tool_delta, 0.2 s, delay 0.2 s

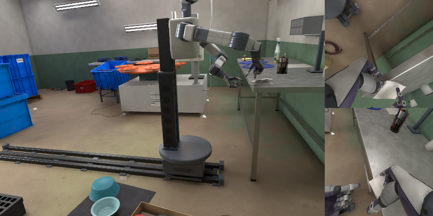R 629 295 1542, -34 94 7, 81 25 53, 69, tips 15 -12 123, 15 101 125, 6 44 74, -10 40 67, -21 39 60. L 573 344 1585, 97 0 -26, 1 -100 3, 2, tips 15 -34 124, 16 -60 126, 6 -44 74, -10 -40 66, -21 -39 59. Base. Camera 1146, -2 30 95, 100 7 0

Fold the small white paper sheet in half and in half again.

R485520497500500500501t500500500i500504499m500501501r500500499l500500500 L500500500500500500501t500500500i500500500m500501499r500500500l500500500 B500500500
